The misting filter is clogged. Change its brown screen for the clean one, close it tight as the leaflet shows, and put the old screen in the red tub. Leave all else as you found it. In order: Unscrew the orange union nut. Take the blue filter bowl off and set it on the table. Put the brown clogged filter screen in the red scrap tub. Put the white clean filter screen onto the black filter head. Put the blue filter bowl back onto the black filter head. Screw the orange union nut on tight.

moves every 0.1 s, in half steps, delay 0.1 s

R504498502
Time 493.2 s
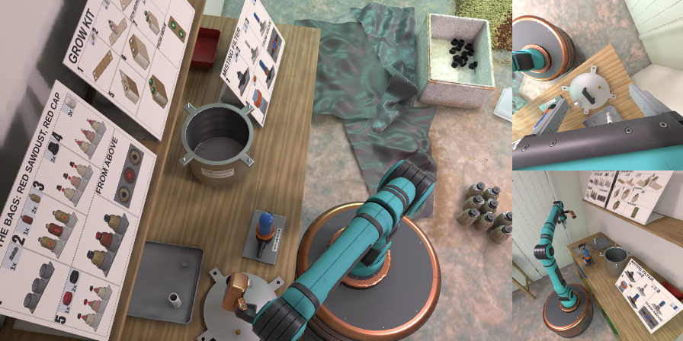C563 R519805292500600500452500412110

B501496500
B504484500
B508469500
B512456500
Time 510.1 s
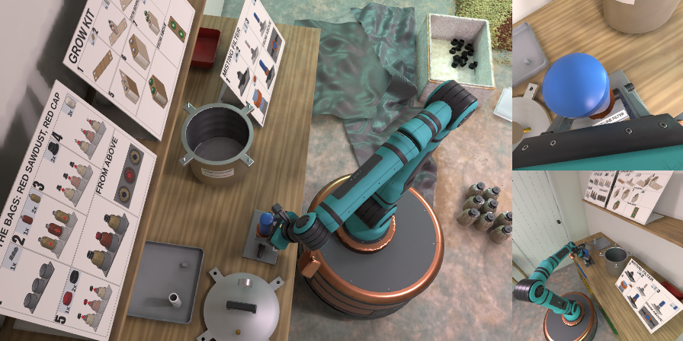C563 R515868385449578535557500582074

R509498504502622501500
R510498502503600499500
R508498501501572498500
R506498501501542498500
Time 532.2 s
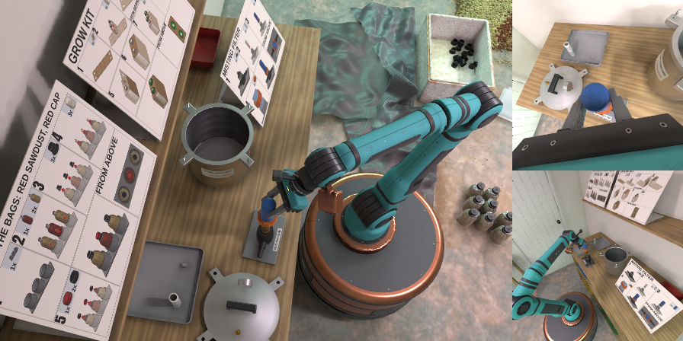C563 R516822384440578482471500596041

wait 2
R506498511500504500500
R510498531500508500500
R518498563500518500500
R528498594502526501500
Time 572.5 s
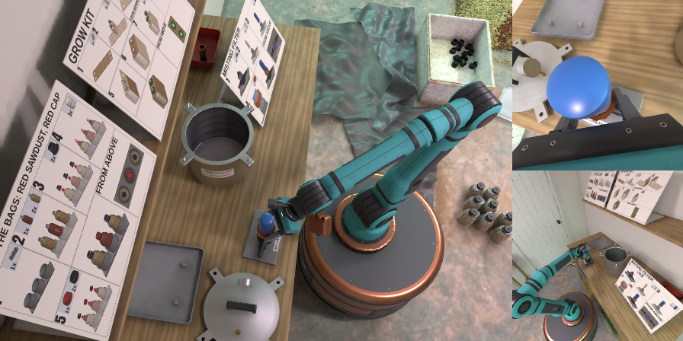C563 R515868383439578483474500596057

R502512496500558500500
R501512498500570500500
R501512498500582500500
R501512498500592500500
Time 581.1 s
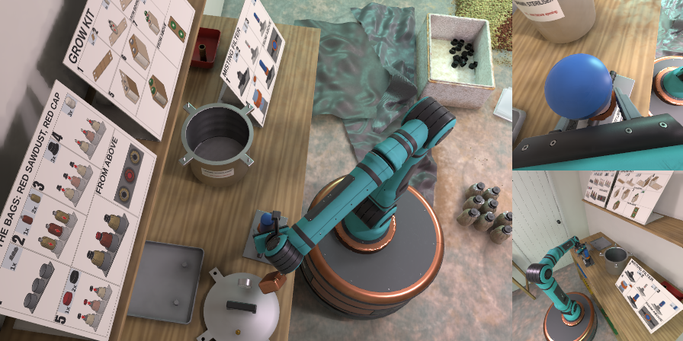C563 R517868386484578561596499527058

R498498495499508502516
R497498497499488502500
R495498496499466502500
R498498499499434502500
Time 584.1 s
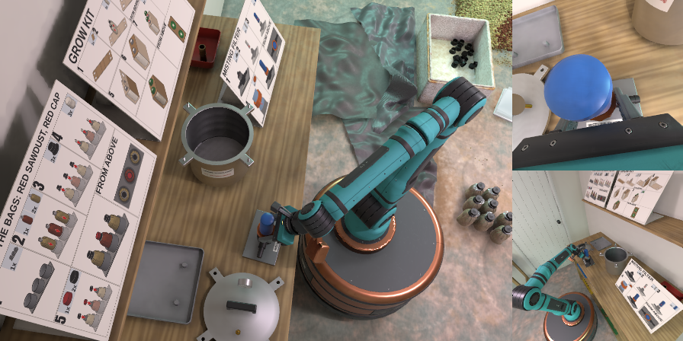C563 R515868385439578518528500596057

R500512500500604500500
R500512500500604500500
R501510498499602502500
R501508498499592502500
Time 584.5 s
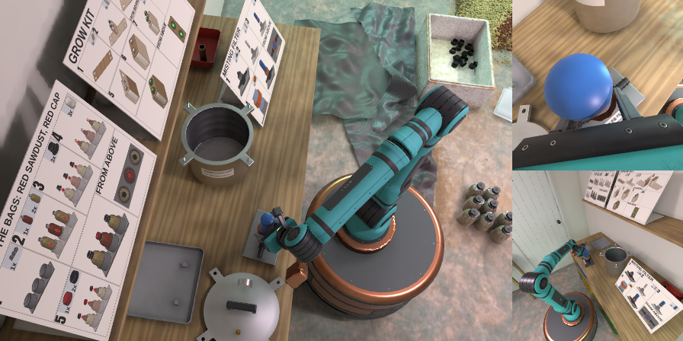C563 R516868386461578549577499563057

R500502496499570502500
R500500496499548502500
R498498495
R498498495499506502517
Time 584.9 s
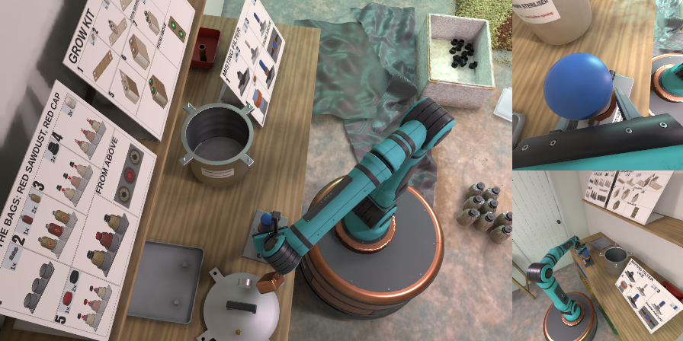C563 R517868386486578562597499524057

R498498495499486502500
R497498497499462502500
R499496502499432502500
R497496501499404502500
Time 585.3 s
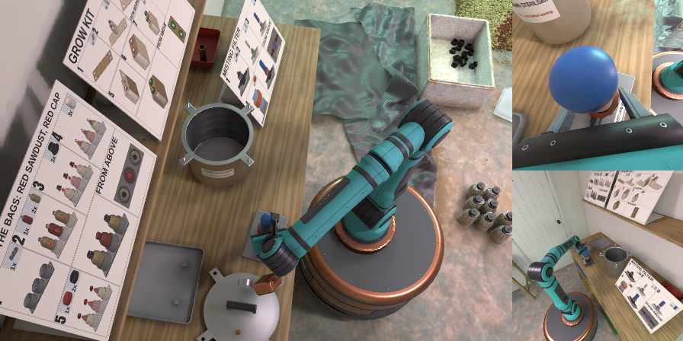C563 R516869385484578561596499527074

R499496497499384502500
R498496495499376502500
R499496493499376502500
R499496493499382502500
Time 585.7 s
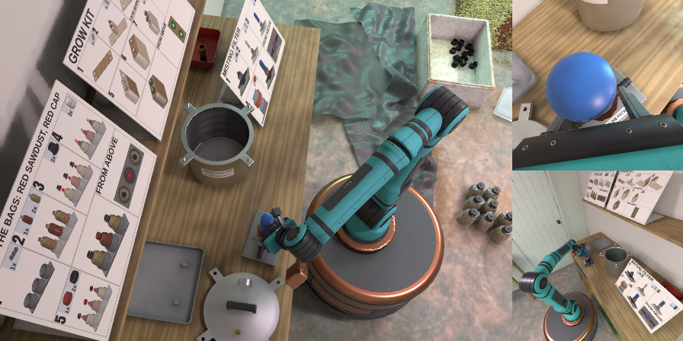C563 R515869385453578541565499576074

R501496492499394502500
R503496493499408502500
R502496495499418502500
R502496496499432502500
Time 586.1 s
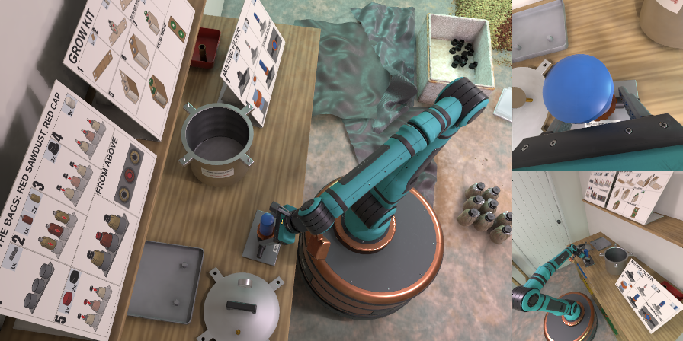C563 R515869384438578505507499600074

R502496496499446502500
R501496498499466502500
R501496498499484502472
hold
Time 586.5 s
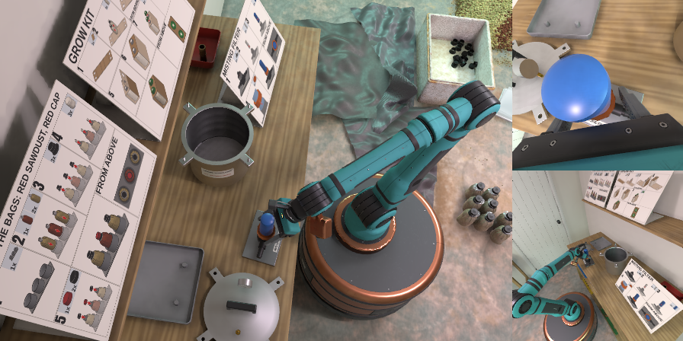C563 R515868383440578483473500596074

R501500498
R500500500500500500500
hold
R500504500500510500500
R501508498500522500500
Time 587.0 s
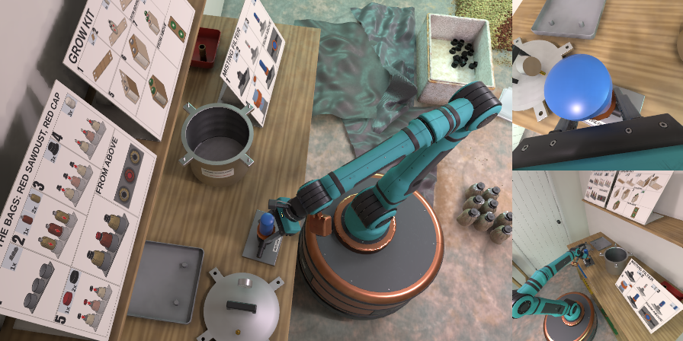C563 R515868383440578482471500596057

R501512498500542500500
R500512500501558498500
R500512500500570500500
R500512500500582500500
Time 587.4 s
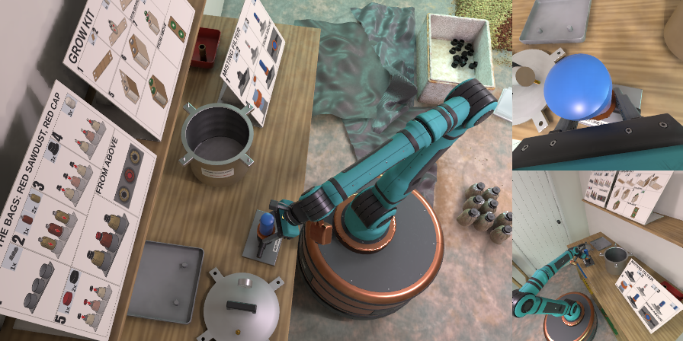C563 R515868384437578494491500600057

R500514500500592500500
R499512502500600500500
R499512502500602500500
R499512502500604500500
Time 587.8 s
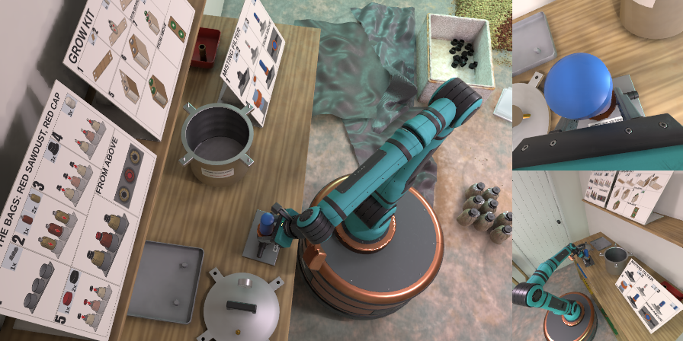C563 R515868385443578526540499591057

R500512500499604502500
R500512500499602502500
R501510498499592502500
R501504498499572502500
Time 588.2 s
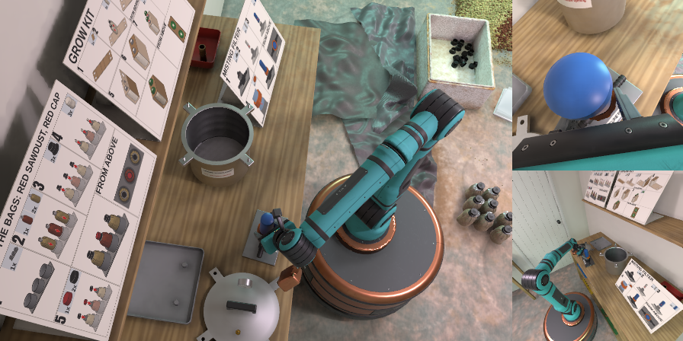C563 R516868386468578554585499552057

R499502497499550502500
R499500497499528502500
R497500497499508502517
R495500496499488502500
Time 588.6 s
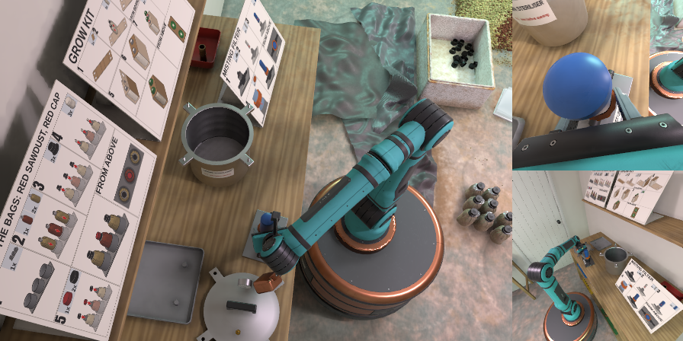C563 R517868386488578562598499520057

R497498497501466503500
R500496500499434502500
R498496499499406502500
R498496499499384502500
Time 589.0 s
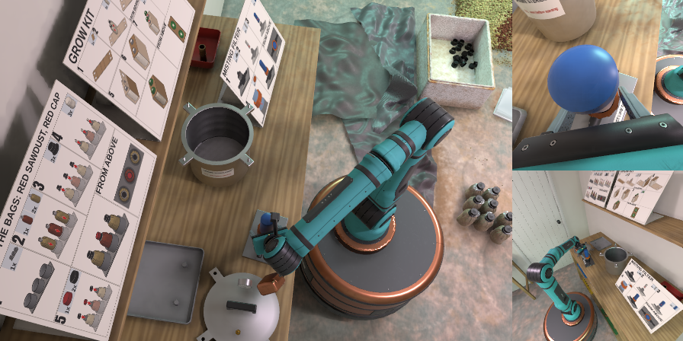C563 R516869385478578559594499535074

R498496495499376502500
R499496493499376502500
R499496493499380502500
R501496494499394502500
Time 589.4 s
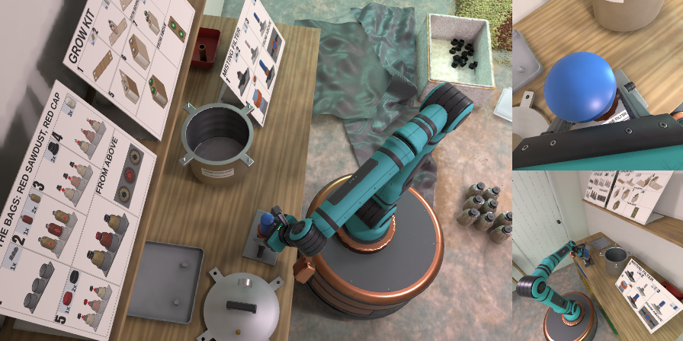C563 R515869385447578533552499586074

R502496495499406502500
R502496495499418502500
R502496495499432502500
R502496496499444502500
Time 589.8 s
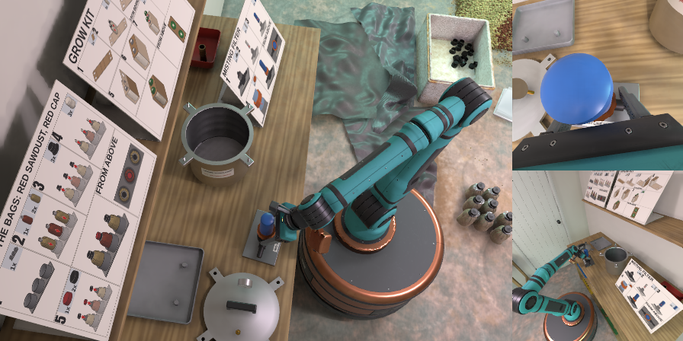C563 R515869384438578498497500600074

R502496496499464502500
R501496498499480502472
hold
hold
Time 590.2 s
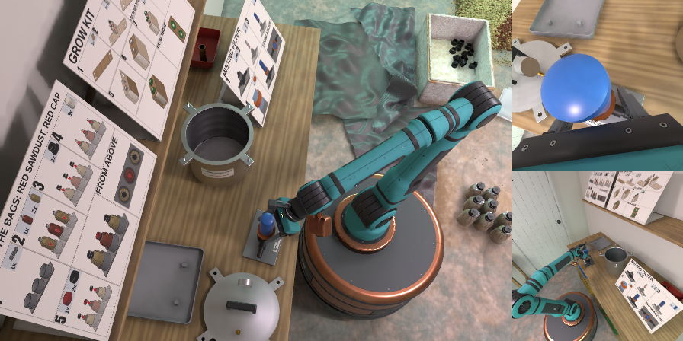C563 R515869383440578482472500596060

hold
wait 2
R501504498500512500500
R501508498500526500500
R501510498500544500500
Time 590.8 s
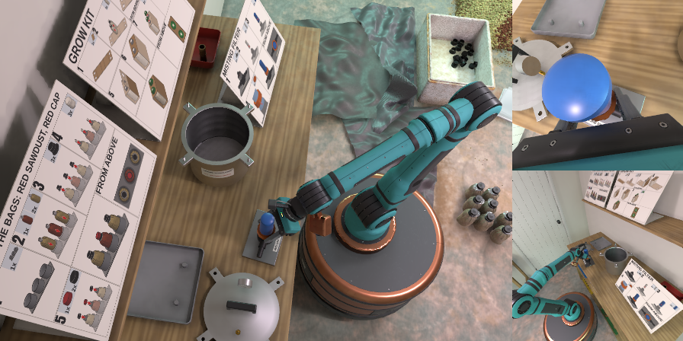C563 R515869383440578482472500596057

R501512498500558500500
R500512500500572500500
R500512500500584500500
R500512500500594500500
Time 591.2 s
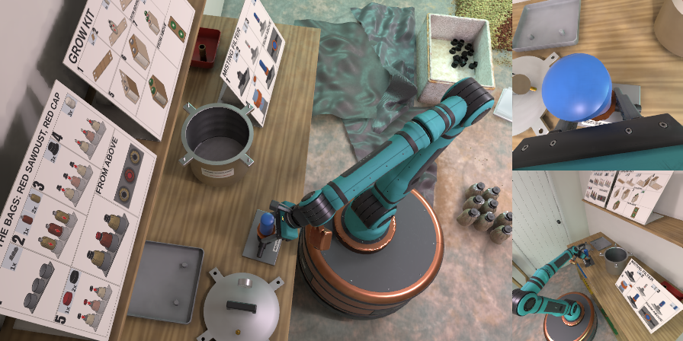C563 R515869384437578501502500600057

R500512500500600500500
R500512500500602500500
R499512497500604500500
R499512497499604502500
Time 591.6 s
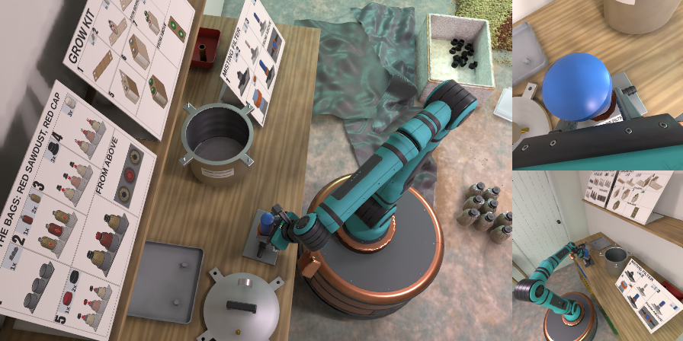C563 R516869386448578535555499583058

R499510497499600502500
R500508496499590502500
R500504496499570502500
R500500496499548502500
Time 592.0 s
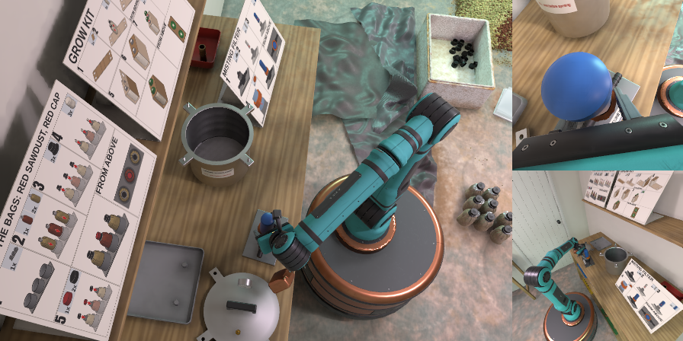C563 R517869386476578558592499539058

R498500495499526502500
R498500495499506502516
R496500494499486502500
R494500493499462502500
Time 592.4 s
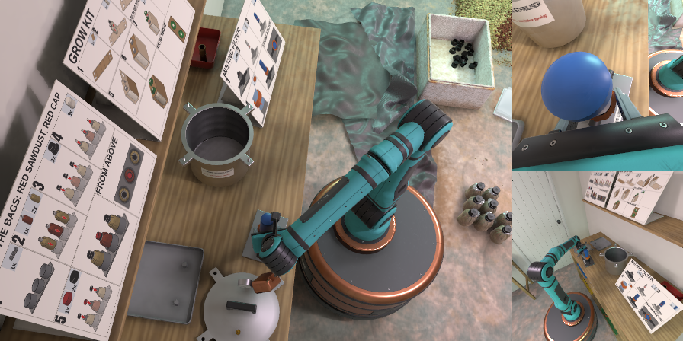C563 R517869386489578562598499519057

R496496498499432502500
R498494499499404502500
R498496499499384502500
R498496495500374500500
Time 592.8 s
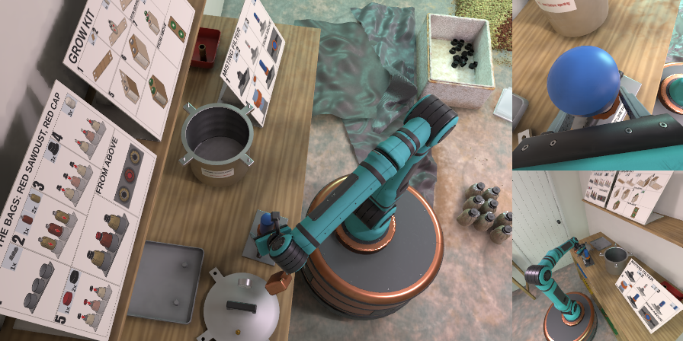C563 R515869385469578555587499549073

R498496495500374500500
R501496494499380502500
R501496494497394501500
R502496495497408501500
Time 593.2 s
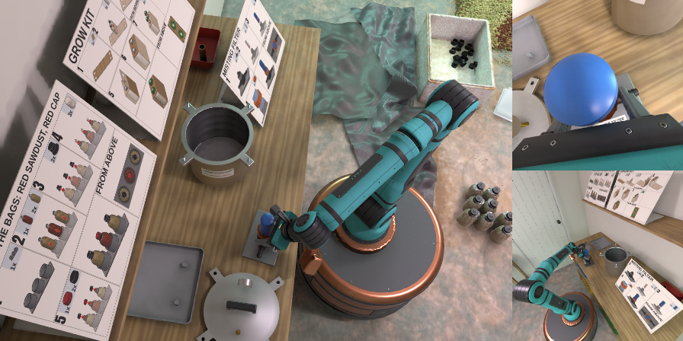C563 R515869384442578522534499594073

R502496495497420501500
R502496495498434504500
R502496496498446504500
R502496496499466502500
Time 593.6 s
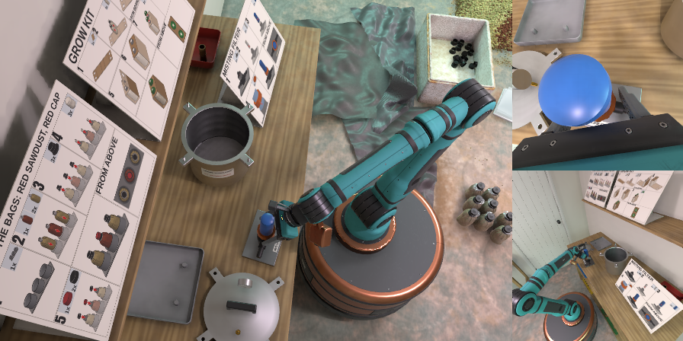C563 R515869384439578491486500599073

R501496498499482502472
hold
hold
hold
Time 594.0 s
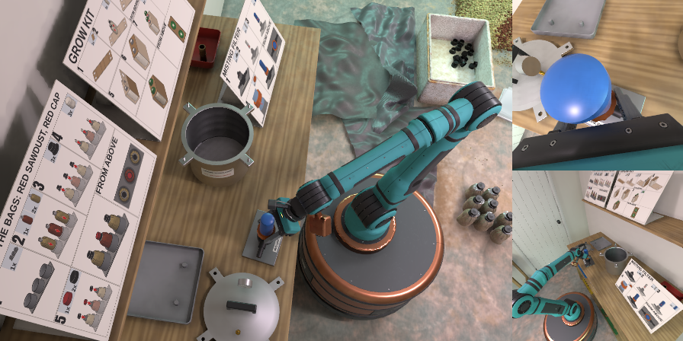C563 R515869383440578482471500596058

R502500501500502500500
R502504501500514500500
R503510499500528500500
R503512499501548498500
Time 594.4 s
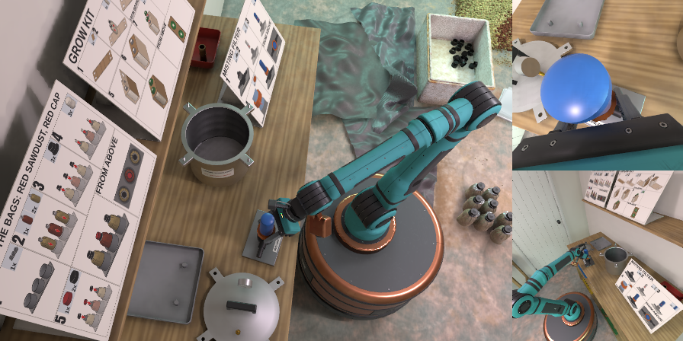C563 R515869383439578484474500597058

R500512500501562498500
R500512500500572500500
R500512500500584500500
R499512502500596500500
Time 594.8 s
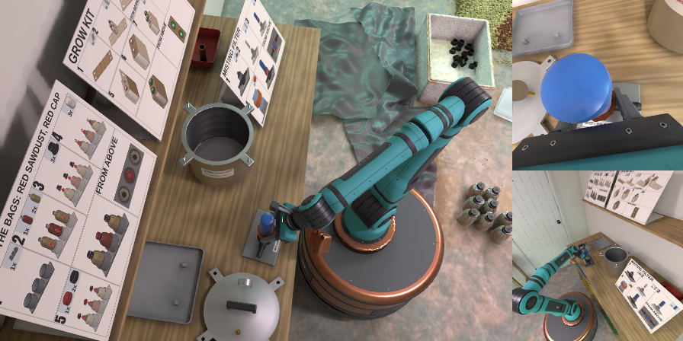C563 R515869384437578506510500600058

R499512502500602500500
R500510500500598500500
R500510500500586500500
R499508497500574500500
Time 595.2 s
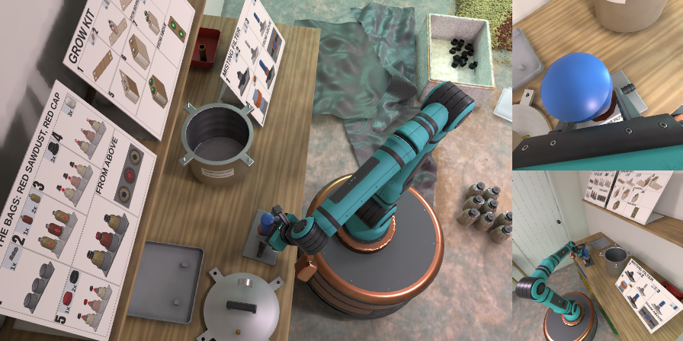C563 R516869386451578539562499579058

R499508497499566502500
R499506497499562502500
R500502496499560502500
R502500496499554502500
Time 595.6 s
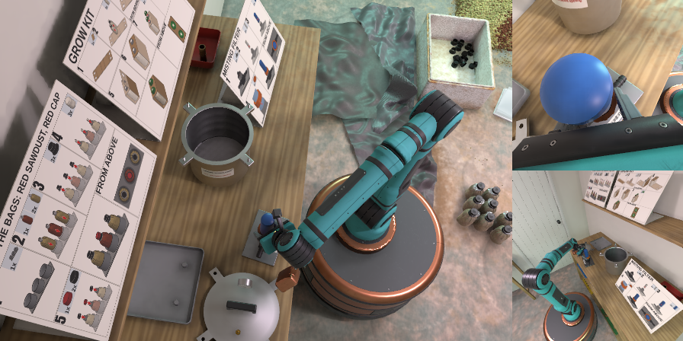C563 R516869386468578554586499552058

R500498496499538502500
hold
R498496499
hold
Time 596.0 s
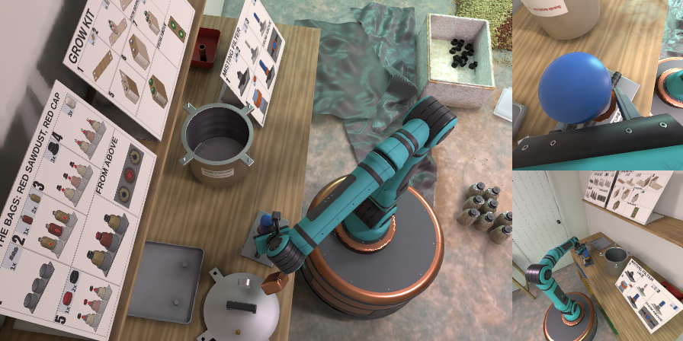C563 R516869386479578559594500534057

hold
R500496500502510501500
R502496501502516501500
R502496501502520501500
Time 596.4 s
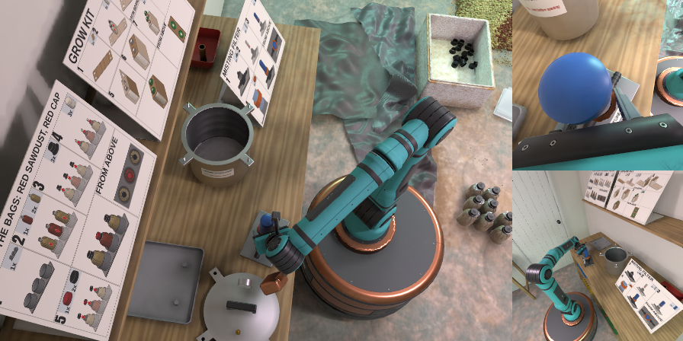C563 R516869385480578559594499533057

R502496501502522501500
R502496501502518501500
hold
hold
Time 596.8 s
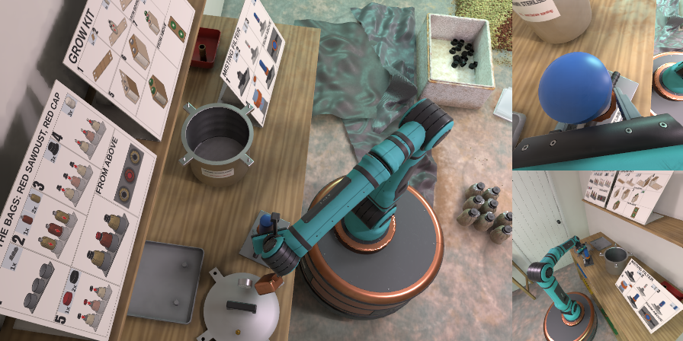C563 R516869385485578561597499525057

hold
R502496501500506500531
hold
hold
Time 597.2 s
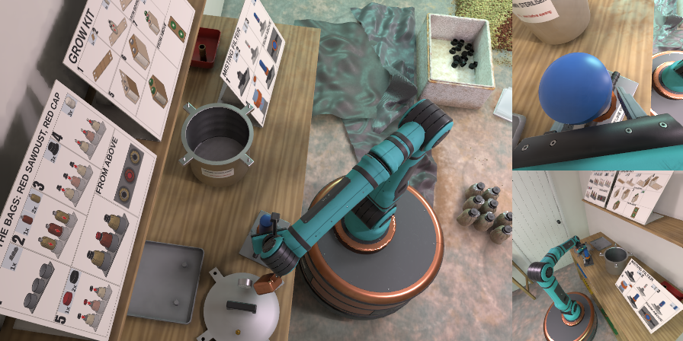C563 R516869386486578561597499523078

R504498502
R504496502
R504488500
R504472495
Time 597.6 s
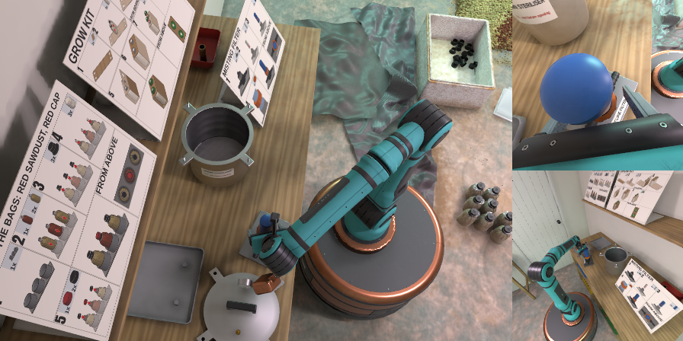C563 R516869386487578561598499522088

R507448485
R509424471
R514406445
R520398421
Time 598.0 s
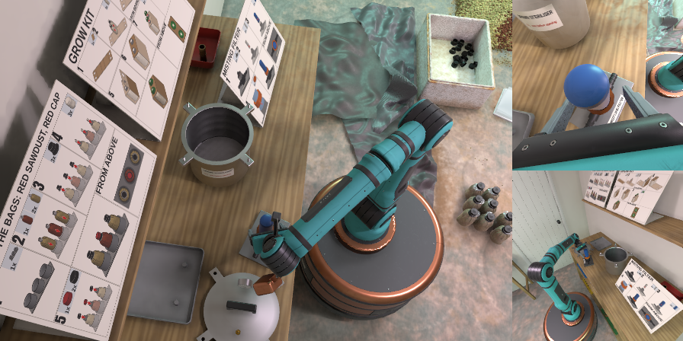C563 R517860382487578561598499522088

R521404413
R522416418
R517438437
R514458458
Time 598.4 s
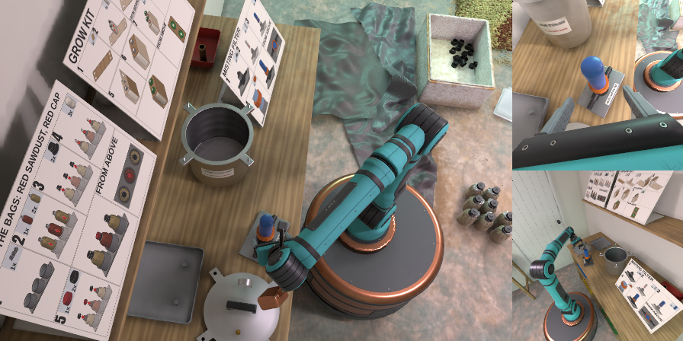C563 R520845369487578561598499522088

R510476478
hold
hold
R502498501
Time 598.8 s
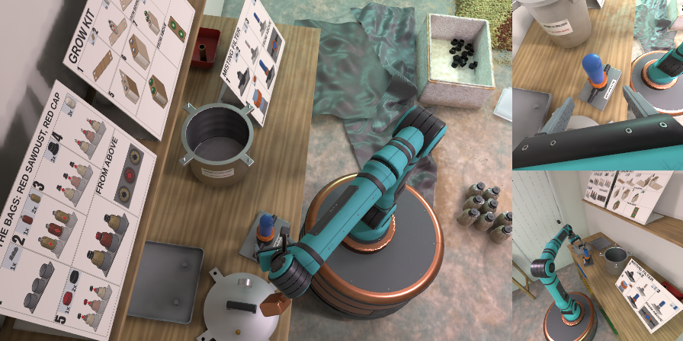C563 R521841365487578561598499522088

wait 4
R505496502
hold
hold
hold
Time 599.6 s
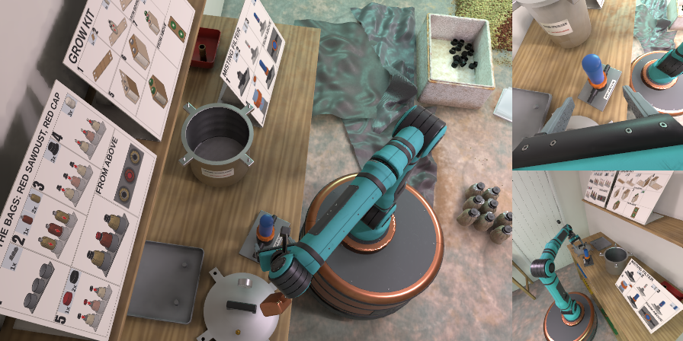C563 R521841365487578562598499522088

hold
hold
hold
hold
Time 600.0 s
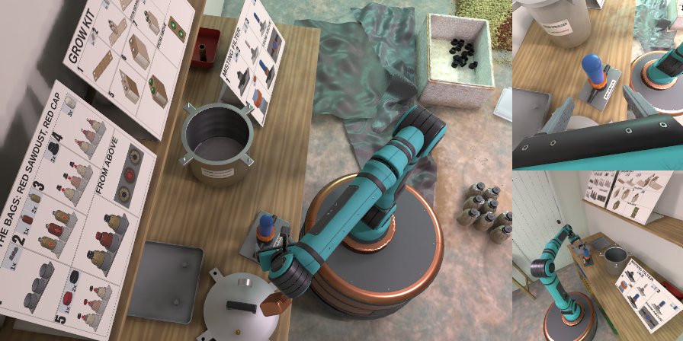C563 R521841365487578562598499522088

hold
hold
